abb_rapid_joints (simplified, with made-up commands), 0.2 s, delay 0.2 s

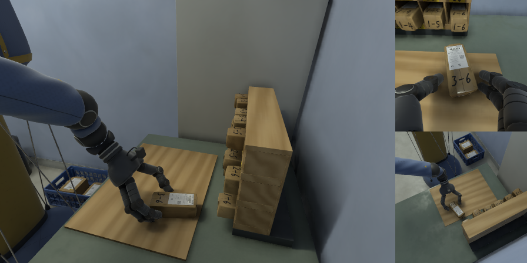R joints 82 36 -124 109 -32 -59 -120, 797 -176 45, 69 -5 -72, -9 -100 -2, 77, tips 0 -51 177, 15 49 178, -15 50 178. Torso joints 850. Base. Camera 972 -593 503, -15 87 -47, 98 18 2
MoveAbsJ [82.1,35.9,-124.0,108.7,-32.3,-58.7,-120.1], v10, fine, tool0;
g_MoveTo 77.5;
Set_thumb [0.0,-50.6,176.8];
Set_index [15.2,49.2,178.1];
Set_middle [-15.2,49.6,178.5];
Set_torso [849.7];
Set_base [0.0,0.0,0.0];

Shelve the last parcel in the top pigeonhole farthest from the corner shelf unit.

MoveAbsJ [82.6,38.4,-125.2,109.5,-24.8,-54.9,-130.9], v50, fine, tool0;
g_MoveTo 72.7;
Set_thumb [0.0,-45.7,176.9];
Set_index [15.2,45.3,178.1];
Set_middle [-15.2,46.3,178.5];
Set_torso [848.2];
Set_base [0.0,-0.1,0.0];
